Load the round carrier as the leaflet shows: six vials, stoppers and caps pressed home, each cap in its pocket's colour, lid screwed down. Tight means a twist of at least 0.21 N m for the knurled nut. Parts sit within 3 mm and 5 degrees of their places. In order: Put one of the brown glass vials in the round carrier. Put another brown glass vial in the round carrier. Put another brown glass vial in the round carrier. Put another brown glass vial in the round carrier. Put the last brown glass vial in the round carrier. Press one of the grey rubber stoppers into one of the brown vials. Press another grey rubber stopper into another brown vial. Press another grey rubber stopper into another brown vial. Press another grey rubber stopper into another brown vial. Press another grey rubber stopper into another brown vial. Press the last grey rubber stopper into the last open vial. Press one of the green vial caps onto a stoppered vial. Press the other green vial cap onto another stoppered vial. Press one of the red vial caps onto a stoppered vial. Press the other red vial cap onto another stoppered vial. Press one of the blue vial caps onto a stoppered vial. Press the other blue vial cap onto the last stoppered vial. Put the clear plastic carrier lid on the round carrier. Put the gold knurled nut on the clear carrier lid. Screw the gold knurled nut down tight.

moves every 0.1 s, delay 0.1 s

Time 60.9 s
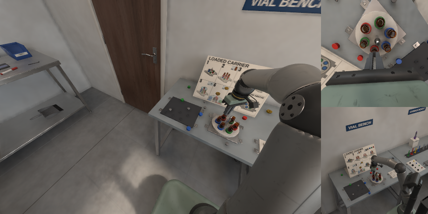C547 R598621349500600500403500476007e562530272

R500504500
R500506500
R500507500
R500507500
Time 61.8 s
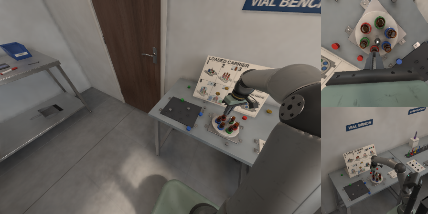C547 R598620349500600500403500476007e562530272

R496469479500503500528
R493476466500503500500
R491485456500503500500
R490496452499503500500
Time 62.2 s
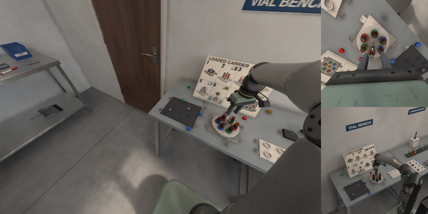C547 R595609337500600500402500481035e558526261

R490508453499503500500
R491521457500503500500
R492530463500503500500
R494537473499503500500
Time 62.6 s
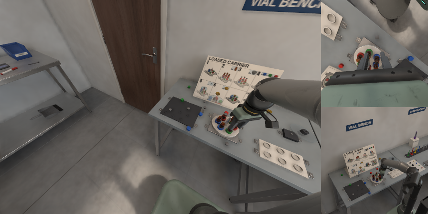C547 R591615317500600501401500485035e552521245

R496540482499502500500
R498537490500502501500
R499528496500502500500
R500515499
